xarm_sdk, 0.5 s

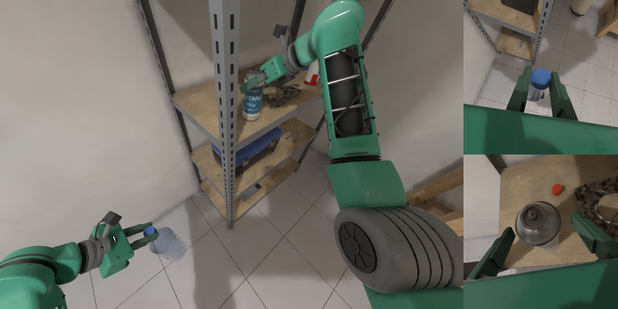R 791 -78 802, 54 51 -67, 69 -73 0, 104. L 404 236 534, 50 -50 -71, -71 -71 0, 30. Base. Head 0 50. Camera 277 0 1043, 64 0 -77, 0 -100 0
right.set_servo_cartesian([790.9, -77.7, 801.7, -179.7, -48.0, 43.2])
right.set_gripper_position(850)
left.set_servo_cartesian([403.7, 236.3, 533.5, -179.6, -44.8, -45.4])
left.set_gripper_position(247)
base.move(0.0, 0.0, 0.0)
head.move(0.1, 49.9)

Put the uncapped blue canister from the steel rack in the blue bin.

right.set_servo_cartesian([799.6, -69.5, 800.5, -180.0, -48.2, 43.2])
left.set_servo_cartesian([403.4, 236.2, 533.6, -179.7, -44.8, -45.3])
left.set_gripper_position(168)
base.move(0.0, -0.1, 0.0)
head.move(0.2, 50.0)
